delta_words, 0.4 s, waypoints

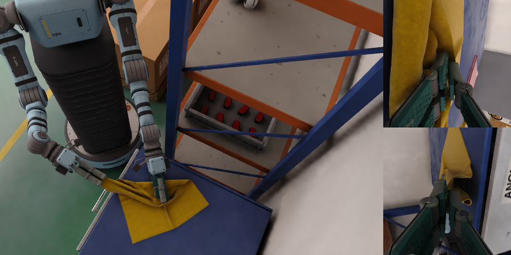R -218 1181 324, 85 29 -43, -26 96 14, 2. L 1 1239 276, 23 39 -89, 18 -92 -36, 1. Camera 2367, 8 91 41, 100 -8 0

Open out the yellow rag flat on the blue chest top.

R right 2 down 2 away 1 tipaway 0 close 2 L right 2 up 16 away 6 tipaway 2 ccw 1 tipright 1 close 1
